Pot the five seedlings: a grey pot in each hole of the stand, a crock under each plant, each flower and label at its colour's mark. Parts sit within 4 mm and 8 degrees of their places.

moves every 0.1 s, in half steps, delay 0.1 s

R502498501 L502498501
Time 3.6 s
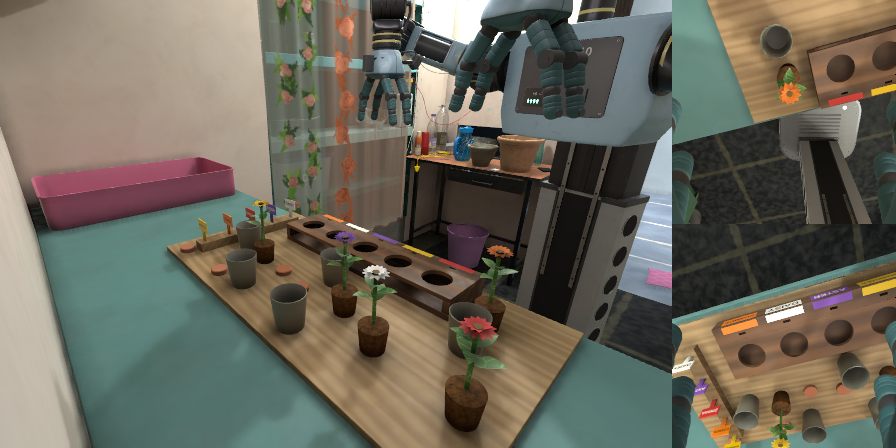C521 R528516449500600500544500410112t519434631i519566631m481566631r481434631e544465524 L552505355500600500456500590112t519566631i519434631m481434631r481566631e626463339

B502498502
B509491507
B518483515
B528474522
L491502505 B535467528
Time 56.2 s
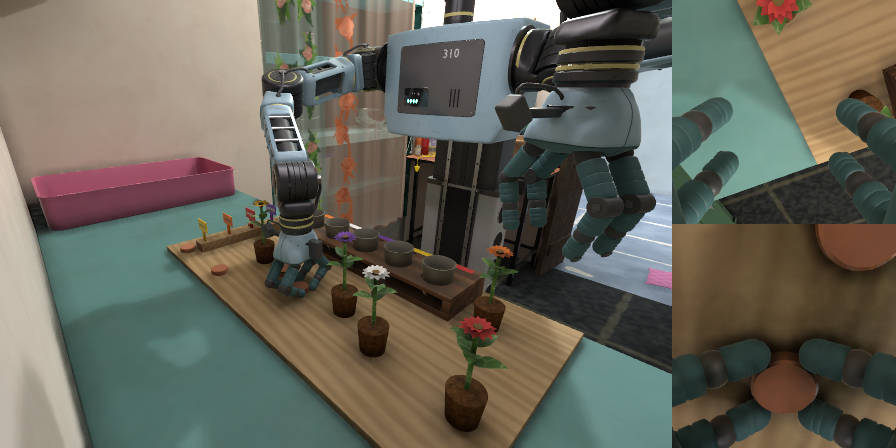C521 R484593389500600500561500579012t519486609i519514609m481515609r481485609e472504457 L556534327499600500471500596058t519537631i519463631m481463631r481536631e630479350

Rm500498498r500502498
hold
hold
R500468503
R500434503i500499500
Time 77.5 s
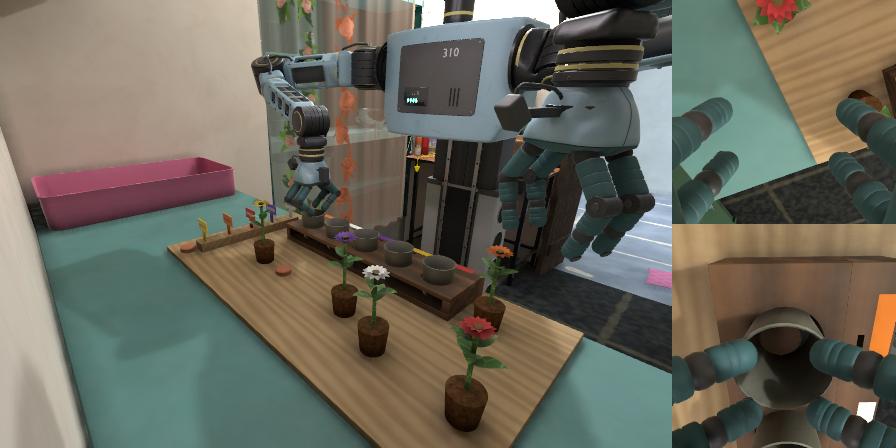C521 R487573448500600500574500567028t519478610i519522610m481522610r481478610e456492513 L556534327499600500471500596058t519537631i519463631m481463631r481536631e630479350

Rt500486509i500514509m500514509r500487509
Rt500494504i500507505r500493505
Rm500504502
R502502501i500502501r500498501
R502520501m500501501
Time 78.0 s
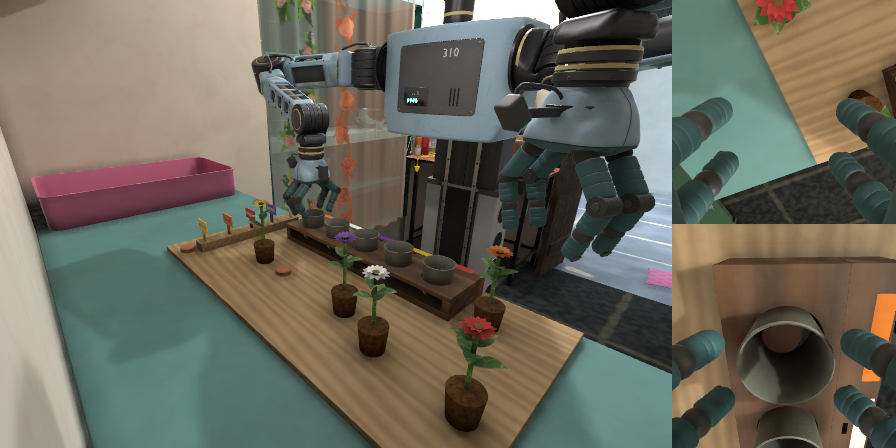C521 R487572448500600500574500567060t519461621i519538621m481538620r481462621e456492513 L556534327499600500471500596058t519537631i519463631m481463631r481536631e630479350

R502536501t500507495i500491493m500491493r500509493
R500534503t500513489i500487489m500487489r500513489
hold
Ri500494495m500494495r500506495
Rt500498503i500500502m500500502r500500502
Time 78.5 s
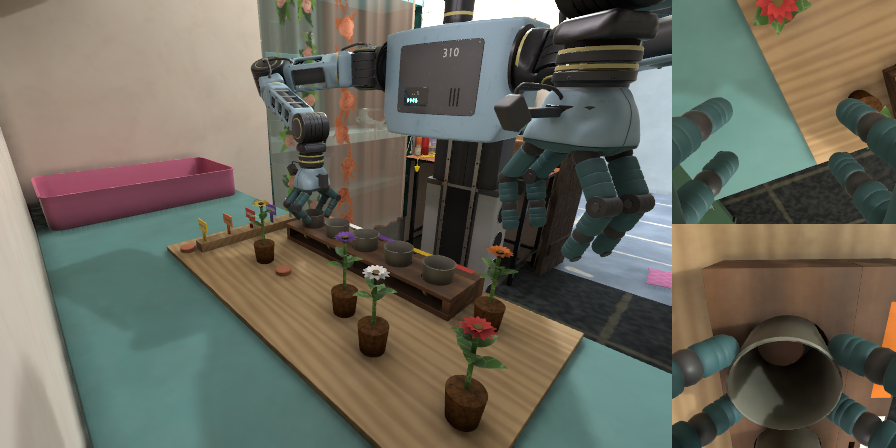C521 R487577448500600500574500567040t519472612i519528613m481528612r481472612e456494512 L556534327499600500471500596058t519537631i519463631m481463631r481536631e630479350

Rt500499503i500497501m500497501r500503501
Rt500501502i500494500m500494500r500506501
Rt500504500m500493499r500506499
hold
hold
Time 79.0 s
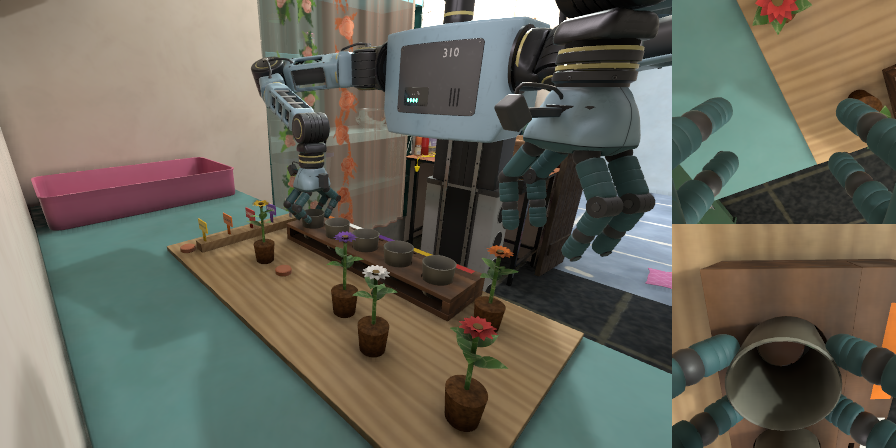C521 R487577448500600500574500567040t519471615i519528614m481528614r481472615e456494512 L556534327499600500471500596058t519537631i519463631m481463631r481536631e630479350

hold
R502494504
R504488505
R504494505
R502504504
R500510503
hold
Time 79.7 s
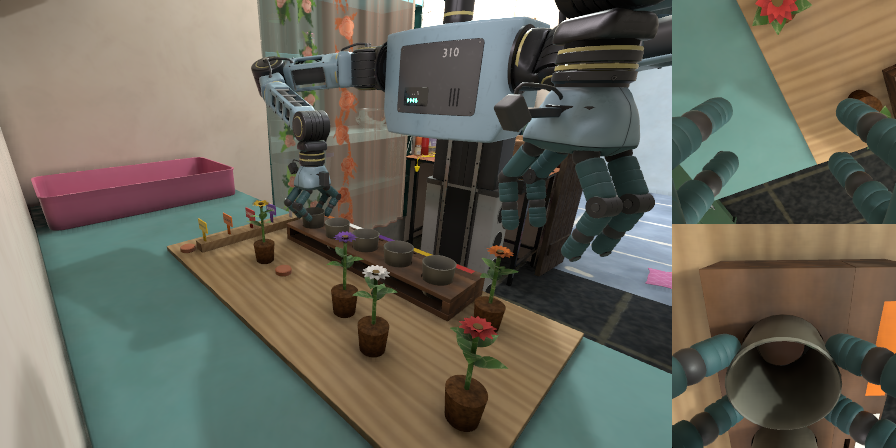C521 R487577448500600500574500567041t519471615i519528615m481528614r481472615e456494512 L556534328499600500471500596058t519537631i519463631m481463631r481536631e630479350

R502502501
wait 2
Rt500501499i500497499m500497499r500503499
Rt500500501i500500501m500501500r500499500
Rt500496503i500504503m500504503r500496503
Rt500494506i500507506m500507506r500493506
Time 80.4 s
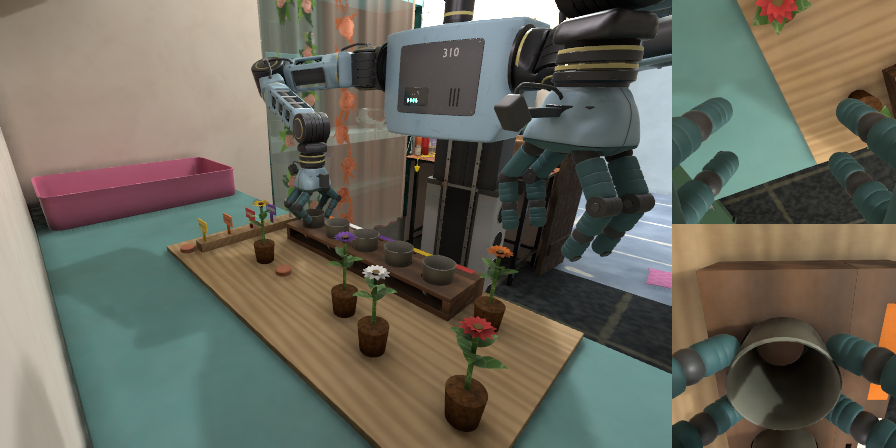C521 R488577448500600500574500567043t519470616i519529616m481529615r481470615e456494512 L556534327499600500471500596058t519537631i519463631m481463631r481536631e630479350

Rm500506506r500494506
Rt500496503i500505504m500505504r500495504
Rt500497501i500504502m500504502r500497502
Rt500497500r500497501
R500478503
R500444503i500502500m500502500e499470514
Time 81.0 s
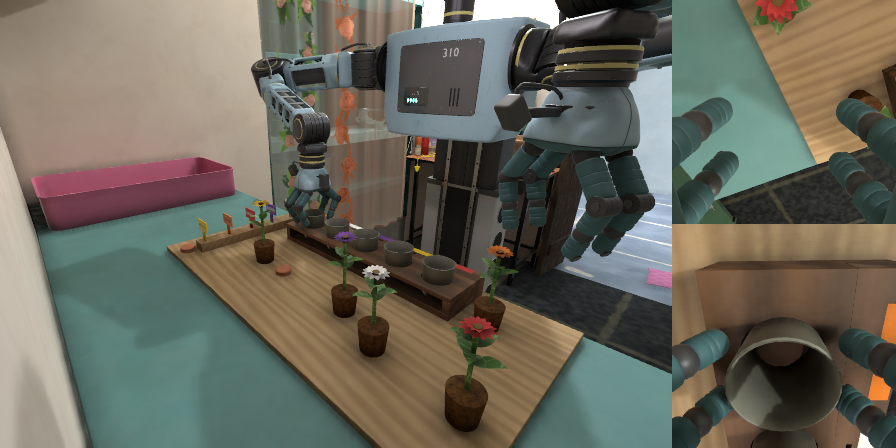C521 R488577448500600500574500567058t519463621i519537621m481537621r481463621e456494512 L556534327499600500471500596058t519537631i519463631m481463631r481536631e630479350

R500412503
R500400500
R502416501
R502448501
hold
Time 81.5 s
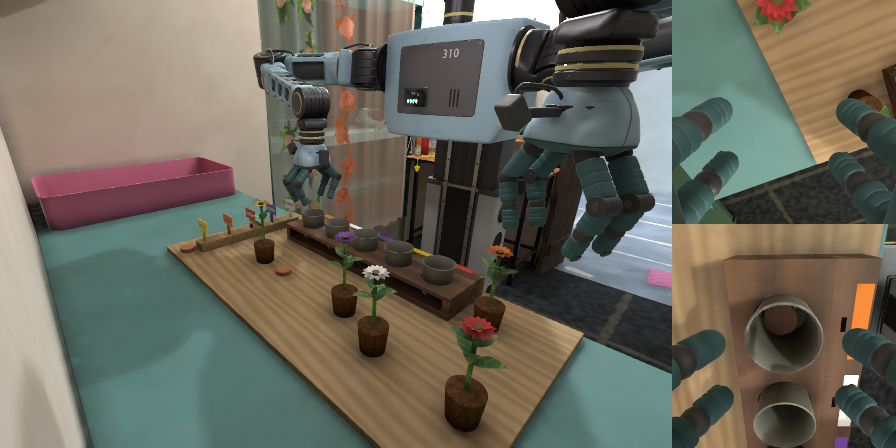C521 R488561448500600499574500567060t519462621i519538621m481538621r481462621e457487516 L556534328499600500471500596058t519537631i519463631m481463631r481536631e630479350

hold
hold
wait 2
Rt500496503i500504503m500504503r500496503
Rt500487508i500513508m500513508r500487508
Rt500479510i500521510m500521510r500479510
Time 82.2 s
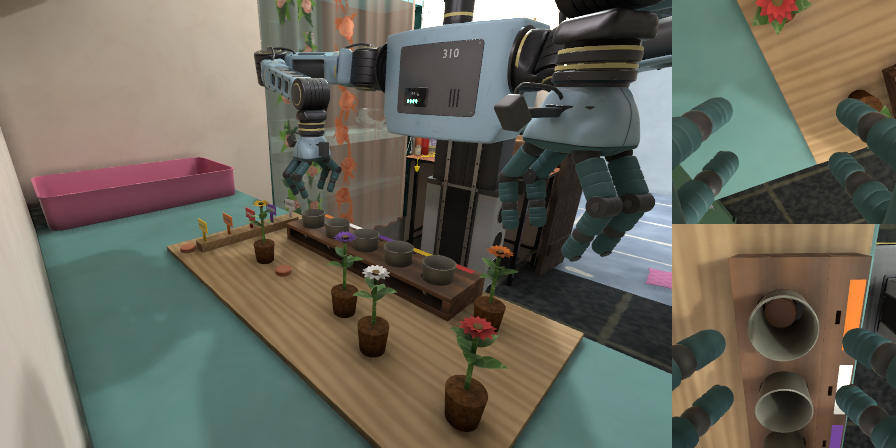C521 R488559448500600500574500567064t519460622i519540622m481540622r481460623e457487516 L556534328499600500471500596058t519537631i519463631m481463631r481536631e630479350

Rt500479507i500519508m500519508r500481508
Rt500487503i500517503m500517503r500483503
Rt500492501m500510501
Rt500496500
Ri500502500
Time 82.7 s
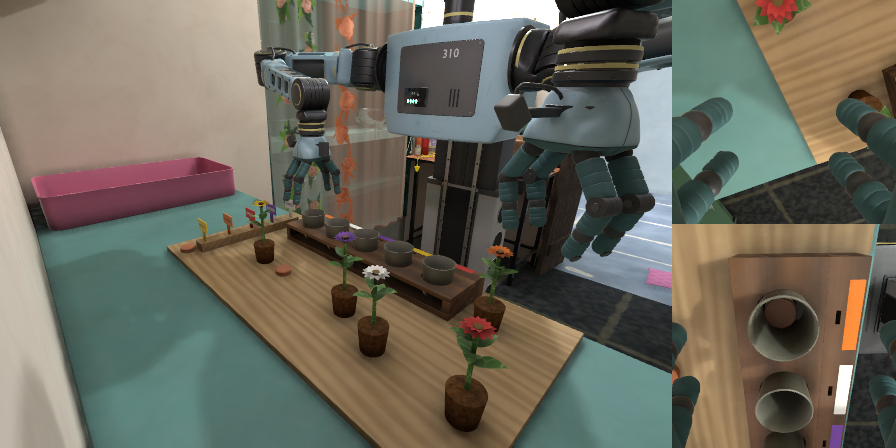C521 R488559448500600500574500567112t519435631i519565631m481565631r481435631e457487516 L556534327499600500471500596058t519537631i519463631m481463631r481536631e630479350

R496500505t500506500i500493500m500493500r500506500
R479502514497500498500t500512500i500487500m500488500r500512500
R455504528495500496500t500512500r500512500
R425508548492500494500t500511500i500488500m500489500r500511500
R401512565491500493500t500511500i500488500m500489500r500511500
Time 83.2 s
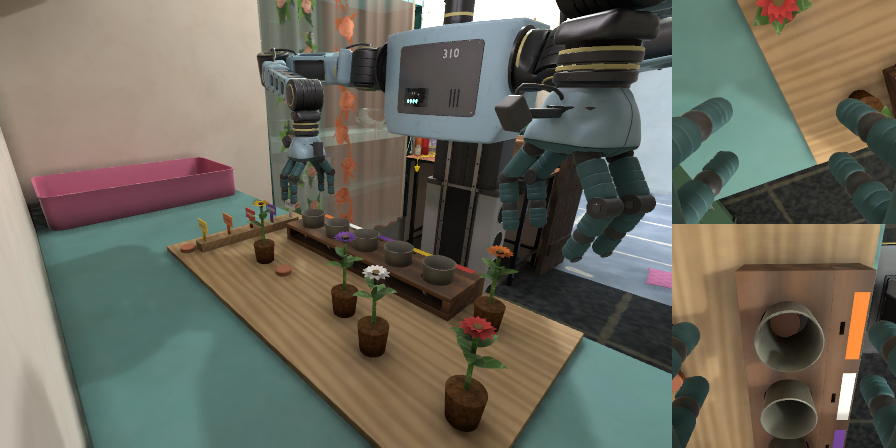C521 R481560451502600498574500567090t519447631i519553631m481554631r481446631e459488525 L556535327499600500471500596058t519537631i519463631m481463631r481536631e630479350

R387514574489500491500t500511500i500488500m500489500r500511500
R387514574489500491500t500511500i500488500m500489500r500511500
R404510562491500493500t500511500i500488500m500489500r500511500
R426508546491500495500t500511500i500488500m500489500r500511500
R455504528t500511500i500488500m500489500r500511500
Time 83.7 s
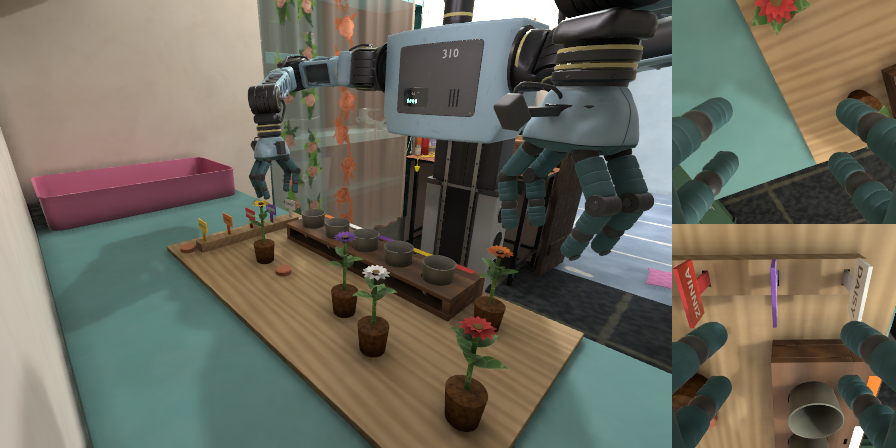C521 R460563465509599490574500567057t519464632i519537631m481539631r481461631e470491543 L556534328499600500471500596058t519537631i519463631m481463631r481536631e630479350

Rt500512500i500488500m500488500r500512500
Rt500512500i500488500m500488500r500512500
Rt500513500i500488500m500488500r500512500
Rt500506500i500488500m500487500r500513500
Rt500506500i500495500m500492500r500506500
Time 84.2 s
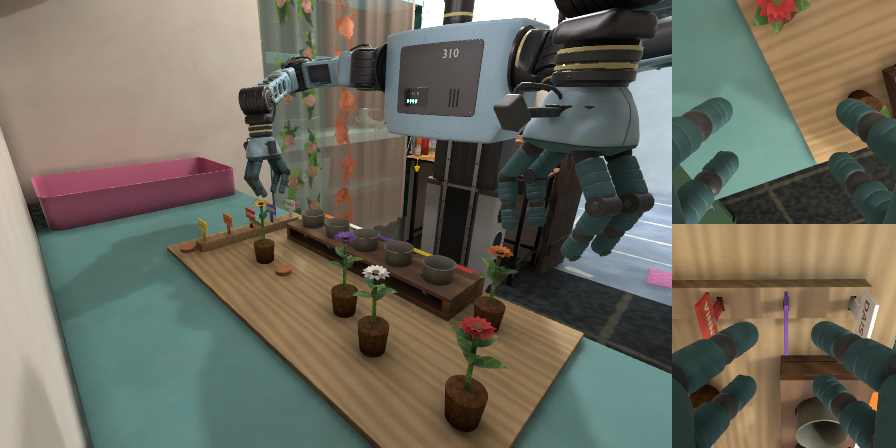C521 R458563466509599489574501567023t519481632i519520631m481523632r481478631e471491545 L556534328499600500471500596058t519537631i519463631m481463631r481536631e630479350

Rt500504500i500495500m500494500r500506500
Rt500504499i500497499m500496499r500504499
R502512501i500498500r500504500
R502536501
R503556502503500500500m500499500r500501500
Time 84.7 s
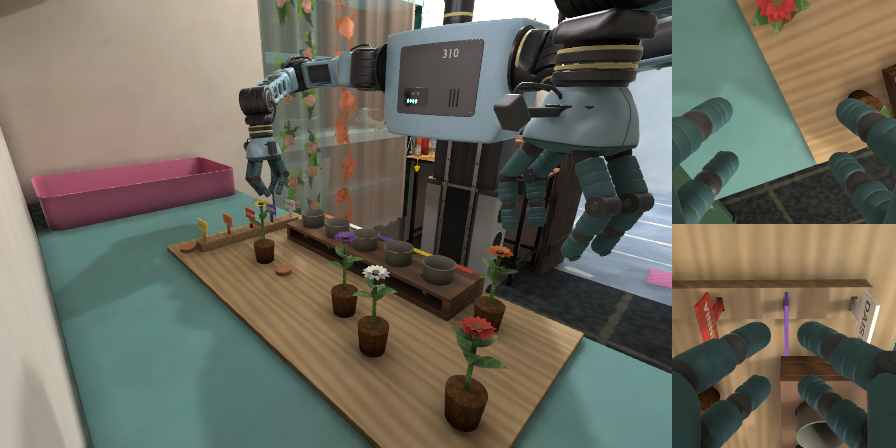C521 R457565466509599489574501567014t519485631i519515631m481516631r481484631e471491544 L556534328499600500471500596058t519537631i519463631m481463631r481536631e630479350

R503562502
R502550501
R502530501
hold
hold
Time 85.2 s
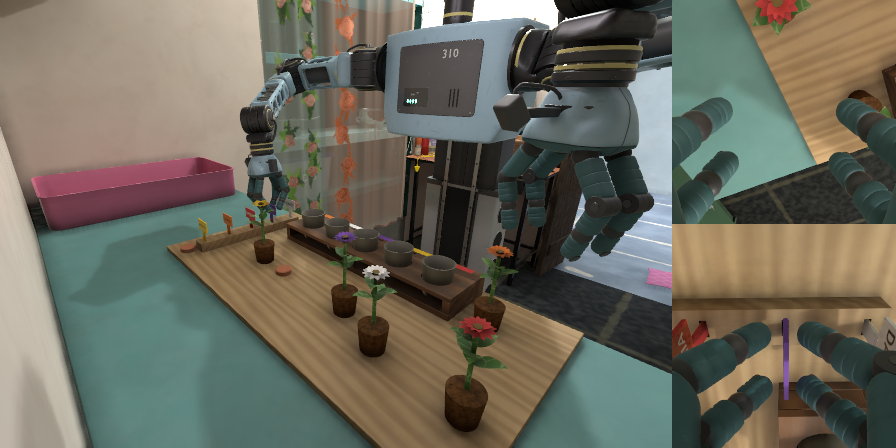C521 R458574466509599490574500567014t519485631i519515631m481516631r481485631e469492541 L556534328499600500471500596058t519537631i519463631m481463631r481536631e630479350

Rt500504500i500495500m500495500r500505500
hold
Ri500495500m500495500r500505500
Rt500504500i500495500m500495500r500505500
Rt500504500i500495500m500495500r500505500
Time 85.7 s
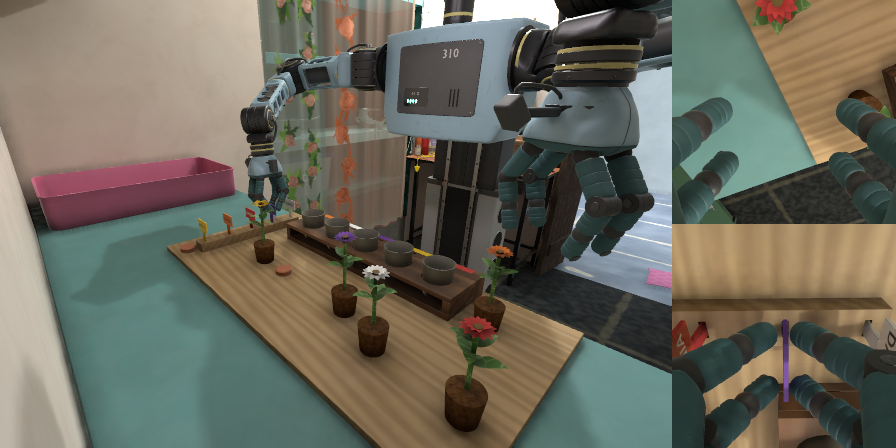C521 R458574466509599490574500567005t519489631i519510631m481510631r481490631e469492541 L556534328499600500471500596058t519537631i519463631m481463631r481536631e630479350

Rt500504500i500495500m500495500r500505500
Rt500504500i500495500m500497500r500502500
Rt500503499i500494497m500494497r500506497
Rt500506497i500488494m500488494r500512494
Rt500509495i500483491m500483491r500517491
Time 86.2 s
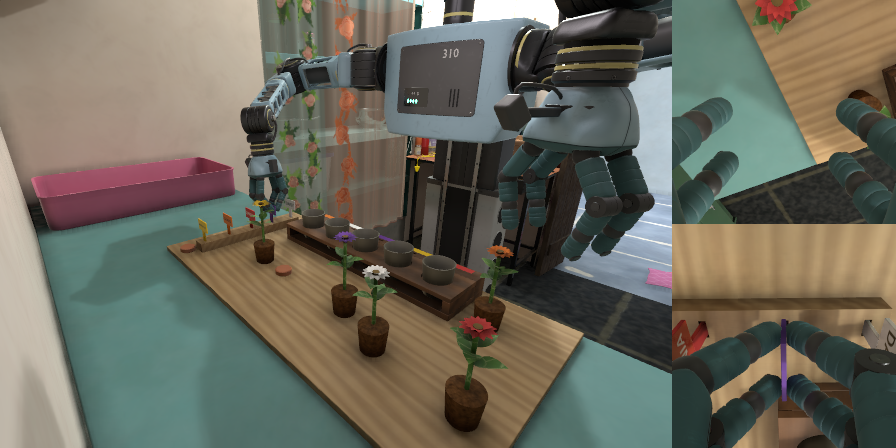C521 R458574466509599490574500567000t519492631i519507631m481508631r481493631e469492542 L556534328499600500471500596058t519537631i519463631m481463631r481536631e630479350

Rm500485492
Ri500485492
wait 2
R502474501
R502446501
R502410501
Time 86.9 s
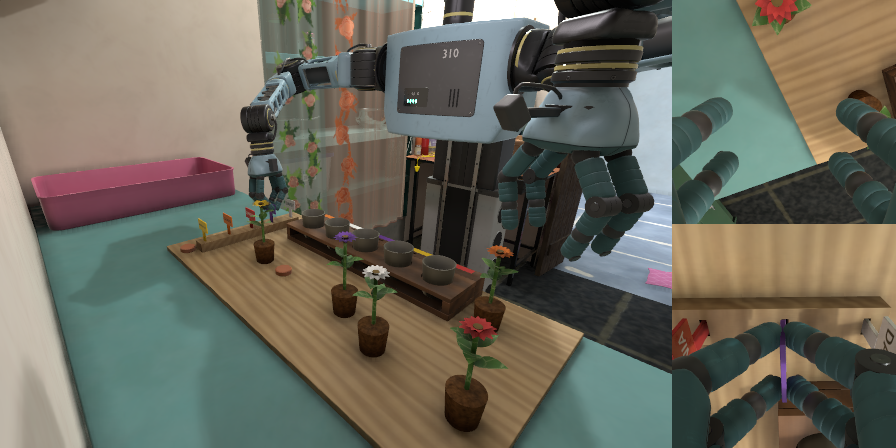C521 R458571466509599490574500567000t519493630i519506631m481507631r481493631e470492543 L556534328499600500471500596058t519537631i519463631m481463631r481536631e630479350

R506390499
R525388487
R553400470
R589428447
R617454431e455478440 Le500500500
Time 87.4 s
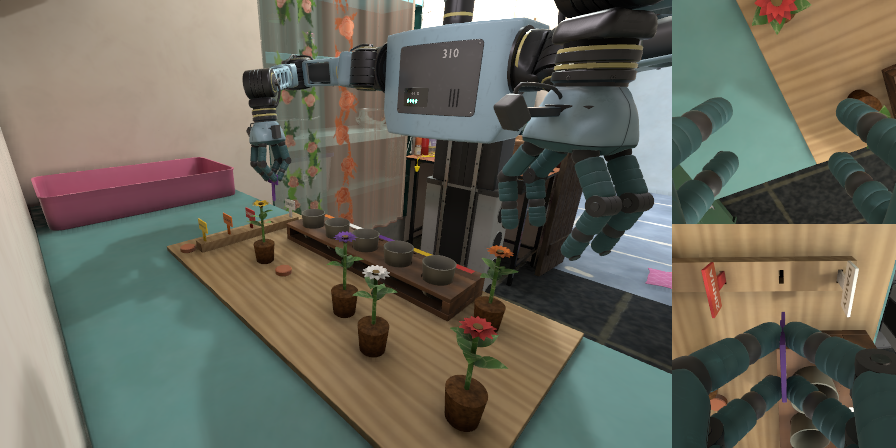C521 R464550462508599490574501567000t519493630i519506631m481507631r481493631e470490543 L556534328499600500471500596058t519537631i519463631m481463631r481536631e630479350

R634478422e443470413
R641490420e437470388
R642498418e439470364
R644500419500502497500e445474346
R643500416e459474324
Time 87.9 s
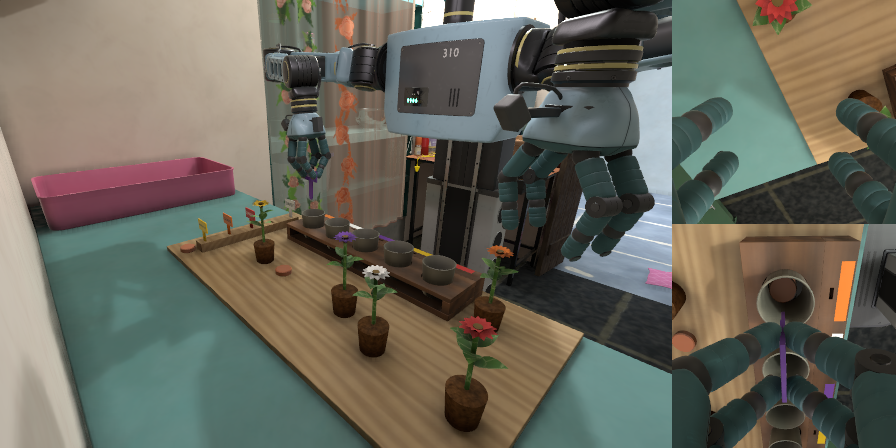C521 R495547443508599491575500567000t519493630i519506631m481507631r481493631e458484520 L556534328500600500471500596058t519537631i519463631m481463631r481536631e630480350

R645500418e477476315
R644504419
R637510424497500498500
R611520439
R580530458
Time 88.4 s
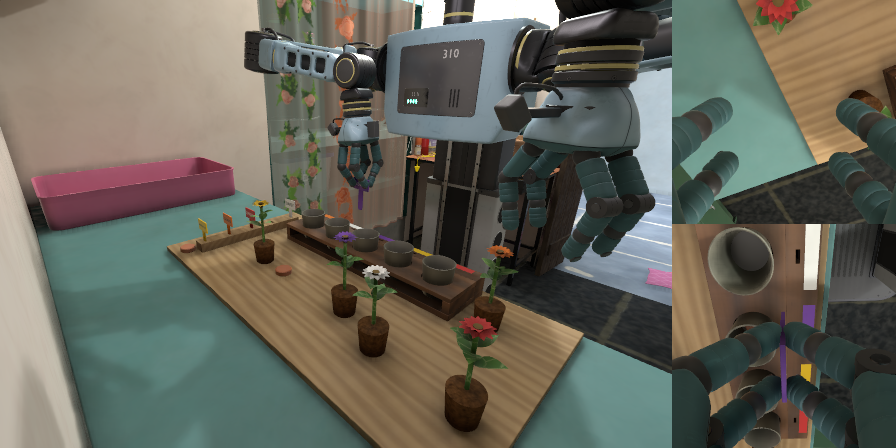C521 R520549428508599491575500566000t519493630i519506631m481507631r481493631e458480482 L556535327499600500471500596058t519537631i519463631m481463631r481536631e630480350

R544544479
R521552493
R506542499
hold
R500508503
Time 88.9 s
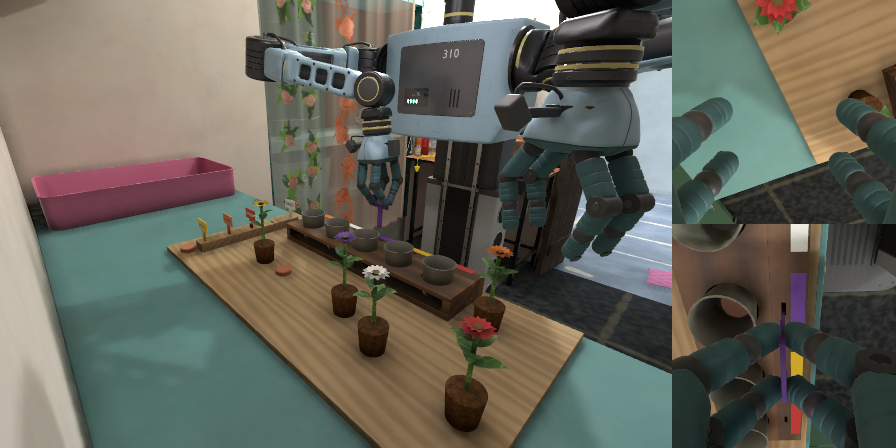C521 R525557425509599490575500566000t519493630i519506631m481507631r481493631e460485474 L556534327499600500471500596058t519537631i519463631m481463631r481536631e630480350

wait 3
R500498503
hold
R500498503
hold
hold
R504516498
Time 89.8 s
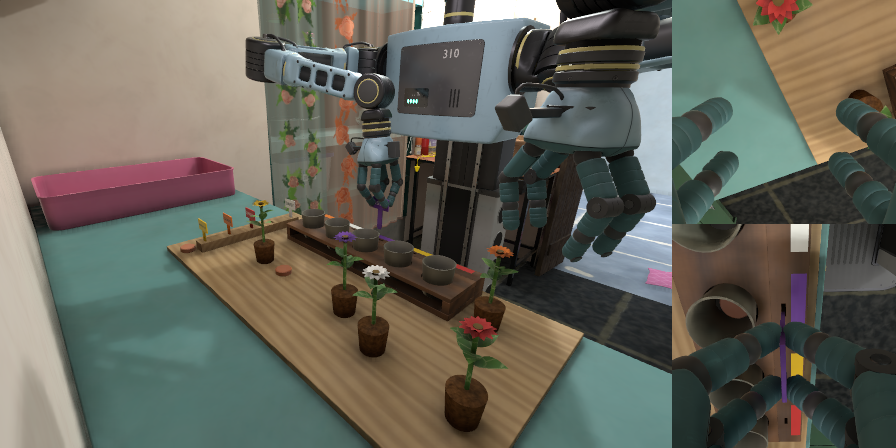C521 R525557425509599490575500566000t519493630i519506631m481507631r481493631e460485474 L556534327499600500471500596058t519537631i519463631m481463631r481536631e630480350

R509534495
R509542495
R507536498
R503522500
R500510503e504500495
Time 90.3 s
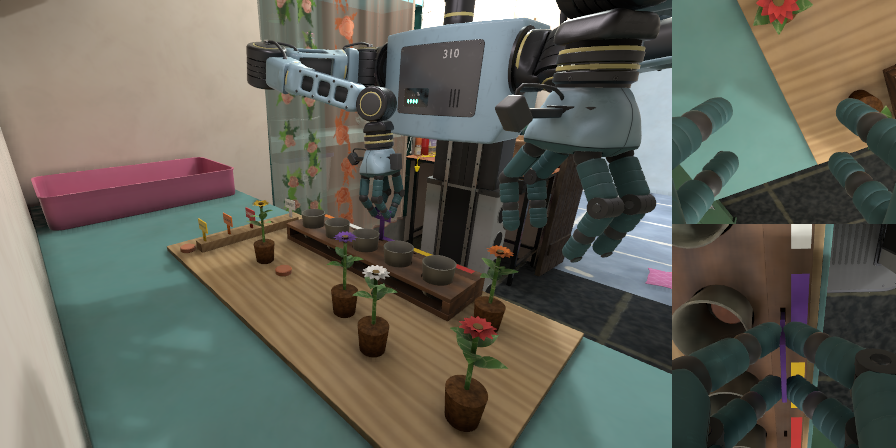C521 R527564424509599490575500566000t519493630i519506631m481507631r481493631e461489471 L556535327499600500471500596058t519537631i519463631m481463631r481536631e630480350

hold
hold
hold
R500514503
R499528504
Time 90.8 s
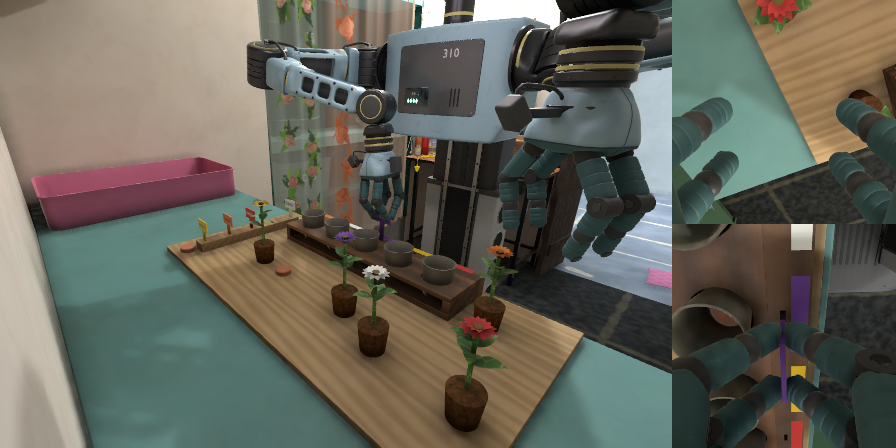C521 R527565424509599490575500566000t519493630i519506631m481507631r481493631e461489471 L556535327499600500471500596058t519537631i519463631m481463631r481536631e630480350

R499538504
R499538504
R500526503
hold
hold
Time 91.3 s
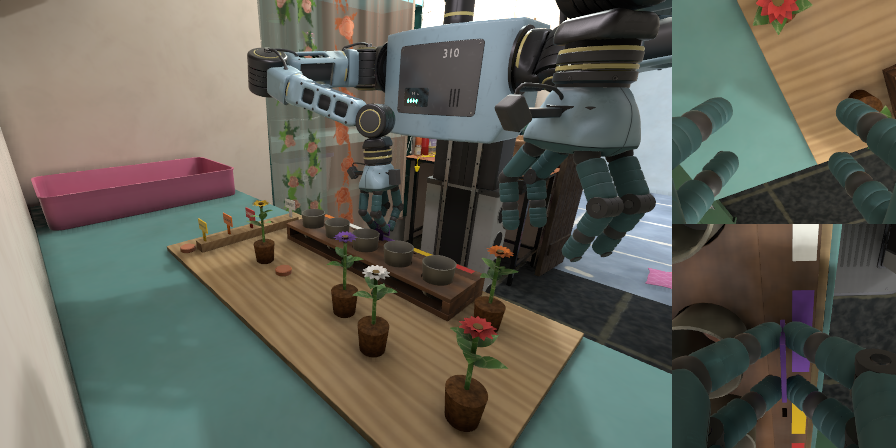C521 R527571424509599490575500566000t519493630i519506631m481507631r481493631e461492470 L556534327499600500471500596058t519537631i519463631m481463631r481536631e630480350

hold
R502500504t500505498i500493497m500493497r500508497
Rt500501500i500501500m500501500r500501500
R502500507t500498500i500502500m500502500r500498500
R502498507t500496500i500504500m500504500r500496500
R504494505t500494500i500506500m500505500r500493500
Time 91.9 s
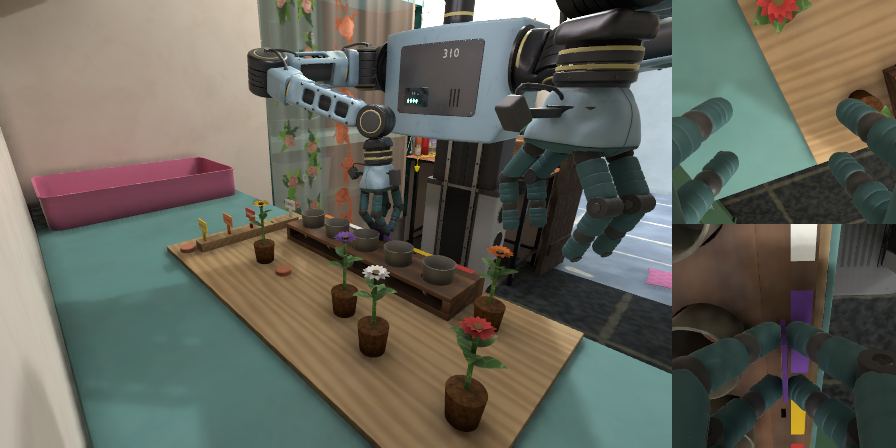C521 R527571425509599490575500566001t519491631i519508631m481509631r481491631e461492470 L556535327499600500471500596058t519537631i519463631m481463631r481536631e630480350

R504484505t500493500i500506500m500505500r500493499
R502454504t500495500
R498424503t500499500r500498500
R492402504e490444523
R476398504i500501500m500501500e491442534
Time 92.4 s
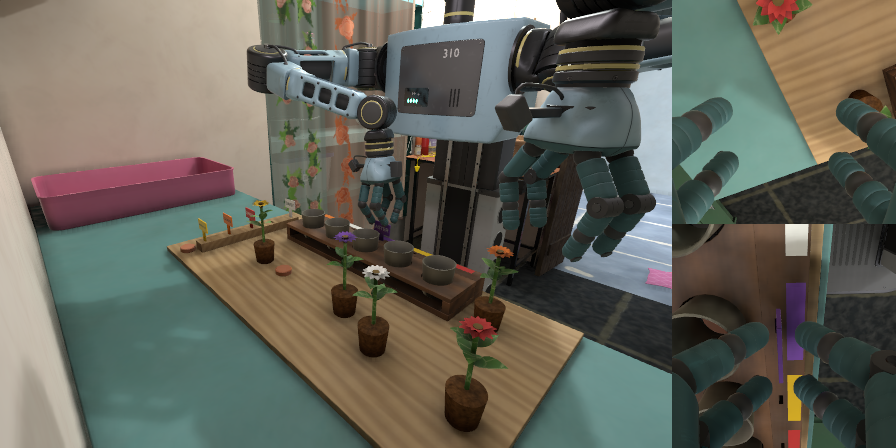C521 R527563425509599489575500566014t519484631i519514631m481514631r481484631e460487472 L556535327499600500471500596058t519537631i519463631m481463631r481536631e630480350

R440414509e479452570
R399436513
R364460516
R347480518
R338492519
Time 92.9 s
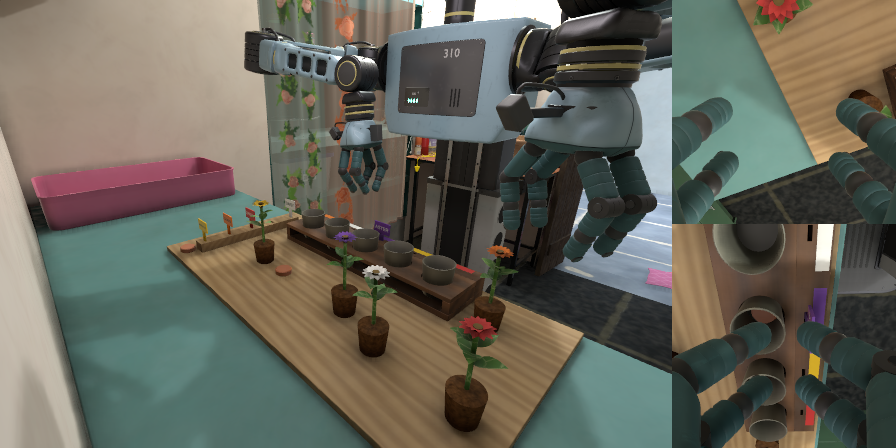C521 R510548427509599489575500566014t519485631i519515631m481515631r481485631e455481493 L556534327499600500471500596058t519537631i519463631m481463631r481536631e630480350

R338498519
R338500519
R338500519
R338500519
R337500521e506502535
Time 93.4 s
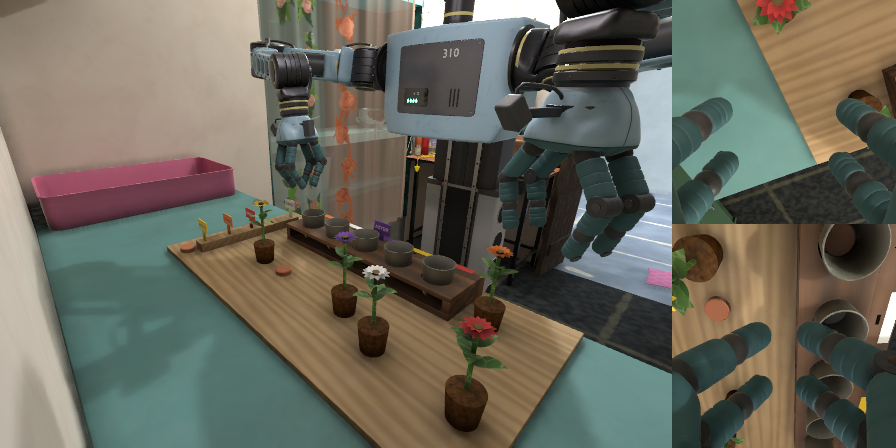C521 R477548430510599489575500567014t519485631i519515631m481515631r481485631e456484511 L556534327499600500471500596058t519537631i519463631m481463631r481536631e630480350

R337500521
R337500518500498503500
R338506519
R341516519
R357538518
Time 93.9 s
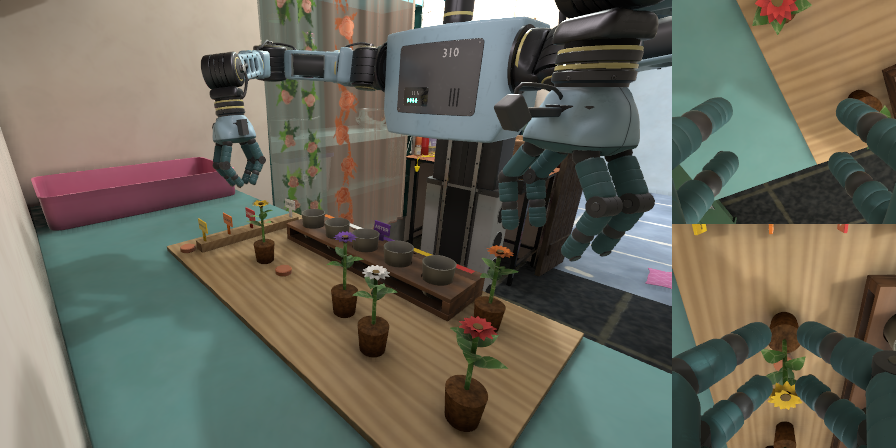C521 R443548433511599490574499567014t519485631i519515631m481515631r481485631e456485512 L556534328499600500471500596058t519537631i519463631m481463631r481536631e630480350

R379560515
R419574510
R455574508
R484554505
hold
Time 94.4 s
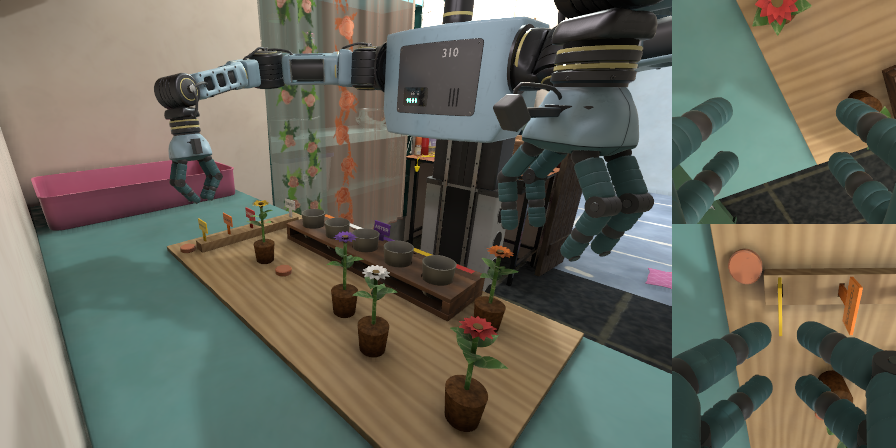C521 R423560435510599490574499567014t519485631i519515631m481515631r481485631e455490506 L556534327499600500471500596058t519537631i519463631m481463631r481536631e630480350

hold
hold
hold
hold
R502524501
R502546501
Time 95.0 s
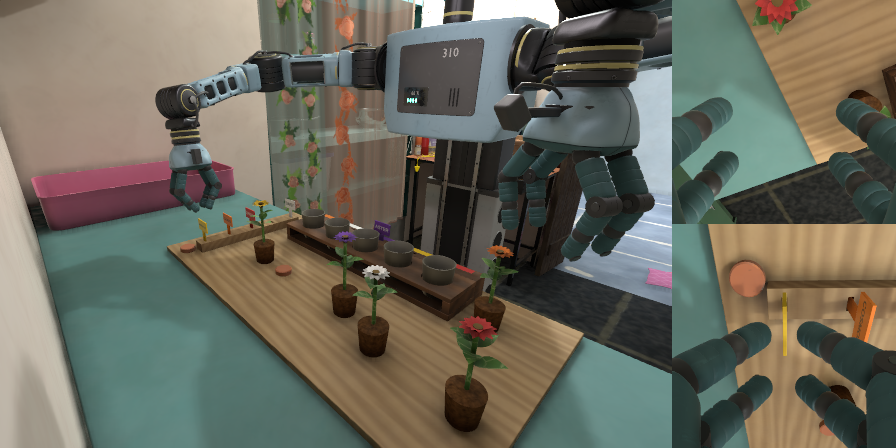C521 R423563435509599490574500567014t519485631i519515631m481515631r481485631e455491506 L556534328499600500471500596058t519537631i519463631m481463631r481536631e630480350

R502564501
R502560501e501518486
R502542501e499510484
hold
hold
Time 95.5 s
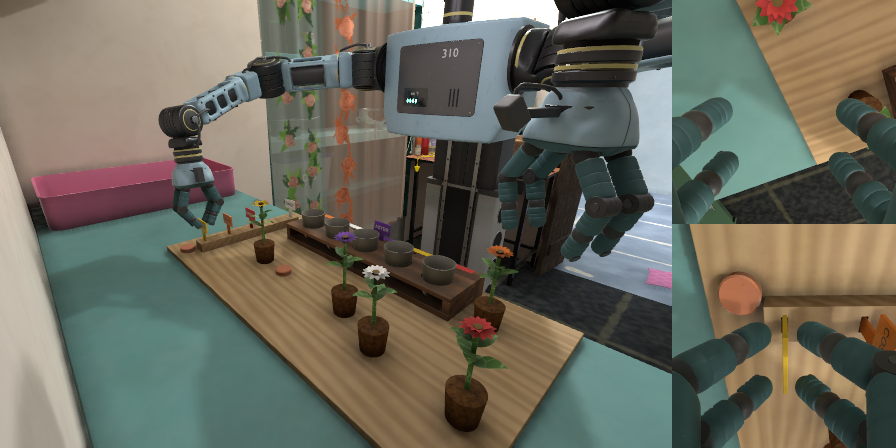C521 R423574435509599490574500567014t519485631i519515631m481515631r481485631e455494503 L556534327499600500471500596058t519537631i519463631m481463631r481536631e630480350

Rt500504500i500495500m500495500r500505500
hold
Ri500495500m500495500r500505500
Rt500504500i500495500m500495500r500505500
Rt500504501i500495500m500495500r500505500
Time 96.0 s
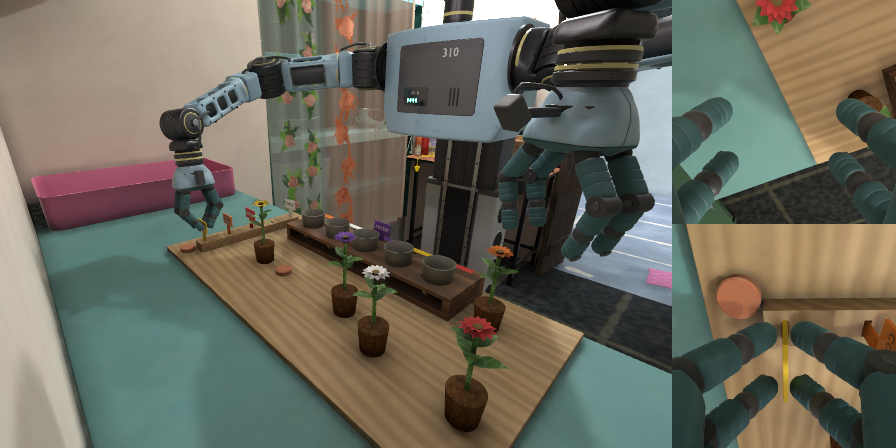C521 R423574435509599490574500567005t519489631i519511631m481510631r481489631e455494503 L556534328499600500471500596058t519537631i519463631m481463631r481536631e630479350

Ri500495500m500495500r500505500
Ri500498500m500499500r500501500
Rt500503498i500493497m500494497r500507497
Rt500507495i500488493m500488493r500513493
Rt500510494i500483491m500483491r500517491
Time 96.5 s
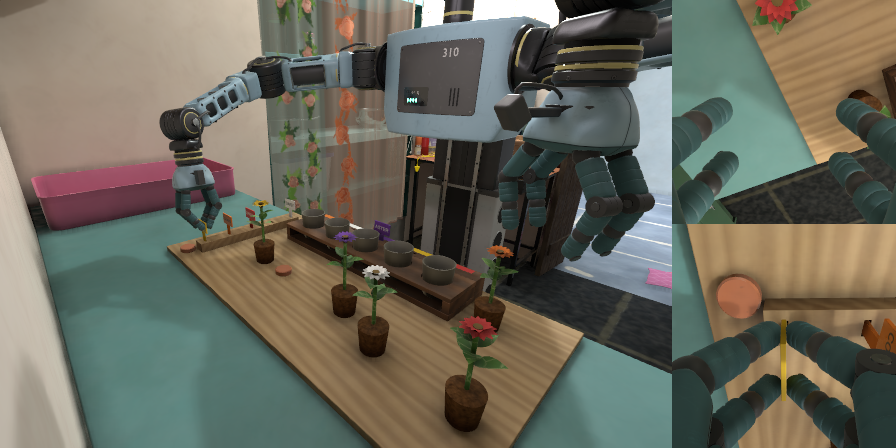C521 R423574435509599490574500567000t519492631i519508632m481508631r481492632e455494503 L556534328499600500471500596058t519537631i519463631m481463631r481536631e630479350

Rm500484492
Ri500486493
hold
R502484501
R500460503
R500424503
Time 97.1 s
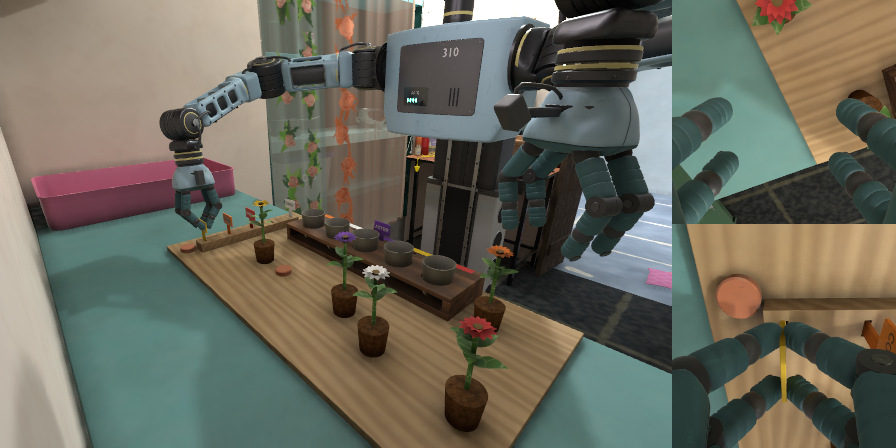C521 R423573435509599490574500567000t519492630i519506631m481507631r481493631e455493504 L556534328499600500471500596058t519537631i519463631m481463631r481536631e630479350

R500392503
R504366501
R511350499
R535352494
R569368486
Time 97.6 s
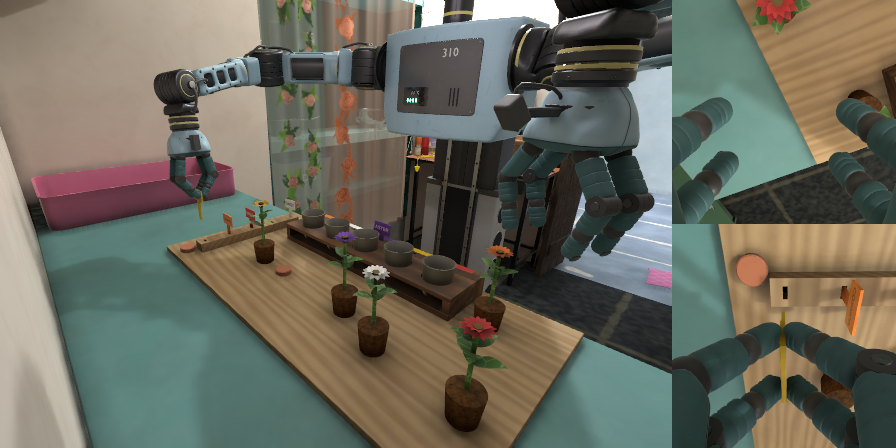C521 R424549435509599489574501567000t519493630i519506631m481507631r481493631e455485509 L556534328499600500471500596058t519537631i519463631m481463631r481536631e630479350

R607400479
R635438473e505470509
R653468469
R661486465
R664496465
